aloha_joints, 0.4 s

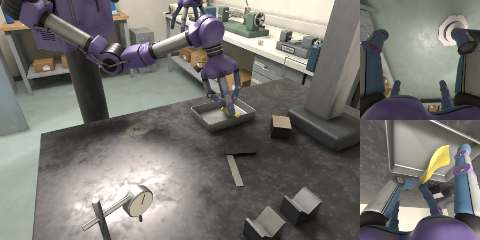R joints 48 -17 63 17 -114 22, 795 -123 95, 34 -11 -93, 88 39 27, 0, tips 0 -12 176, 123 0 175, 1 8 174, -116 0 177. L joints -8 131 121 -78 74 -85, 444 406 243, 0 0 -100, 0 -100 0, 195, tips 0 110 179, 110 0 179, 0 -110 179, -110 0 179. Camera 955 -931 528, -34 77 -53, 92 39 -2
[-0.137, 2.285, 2.114, -1.358, 1.297, -1.479, 1.00, 0.000, 0.110, 0.179, 0.110, 0.000, 0.179, 0.000, -0.110, 0.179, -0.110, 0.000, 0.179, 0.842, -0.288, 1.106, 0.294, -1.997, 0.378, 0.00, 0.000, -0.012, 0.176, 0.123, 0.000, 0.175, 0.001, 0.008, 0.174, -0.116, 0.000, 0.177]

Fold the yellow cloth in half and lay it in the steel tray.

[-0.137, 2.285, 2.115, -1.359, 1.298, -1.479, 1.00, 0.000, 0.110, 0.179, 0.110, 0.000, 0.179, 0.000, -0.110, 0.179, -0.110, 0.000, 0.179, 0.806, -0.281, 1.155, 0.353, -2.060, 0.566, 0.00, 0.000, -0.004, 0.172, 0.130, 0.000, 0.170, 0.000, 0.000, 0.169, -0.116, 0.000, 0.177]
